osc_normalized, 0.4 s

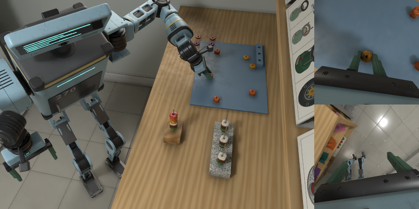R 431 -291 243, 0 0 -100, 0 -100 0, 110. L 347 601 25, 34 46 -82, 81 -59 0, 31. Base. Camera 1048 -246 1055, -53 38 -76, 62 78 -4

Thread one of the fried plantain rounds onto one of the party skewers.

[0.000, 0.000, 0.000, 0.000, 0.000, 0.000, -1.00, 0.043, -0.026, 0.221, -0.001, 0.000, -0.028, 0.58, 0.000, 0.000, 0.000]
